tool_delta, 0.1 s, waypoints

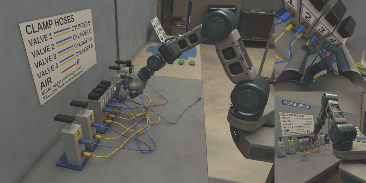R -78 491 882, -61 76 20, 31 0 95, 4, tips 0 -14 159, 28 0 161, 0 9 157, 23 0 99. Base. Camera 606, 0 46 89, 100 1 0

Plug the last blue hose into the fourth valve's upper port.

R499500501500500500505t500492500i499500500m500506500r500500500 B500500500
